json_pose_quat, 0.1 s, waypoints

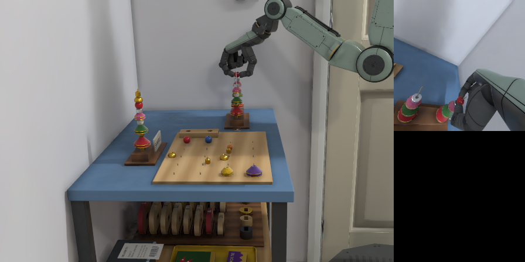R 554 -129 900, 6 -2 -100, 96 -26 7, 7, tips 22 37 128, 24 73 131, 8 54 78, -13 51 69. Base. Camera 276 1308 1155, 27 -92 -29, -96 -27 -4
{"arm": {"position": [0.554, -0.129, 0.900], "rotation": [0.027, 0.795, 0.606, 0.020], "gripper": 0.007, "thumb": [0.022, 0.037, 0.128], "index": [0.024, 0.073, 0.131], "middle": [0.008, 0.054, 0.078], "ring": [-0.013, 0.051, 0.069]}, "base": [0.000, 0.000, 0.000]}

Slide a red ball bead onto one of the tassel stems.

{"arm": {"position": [0.553, -0.129, 0.898], "rotation": [0.028, 0.795, 0.606, 0.021], "gripper": 0.008, "thumb": [0.022, 0.036, 0.128], "index": [0.024, 0.074, 0.130], "middle": [0.008, 0.053, 0.078]}, "base": [-0.001, 0.000, 0.000]}
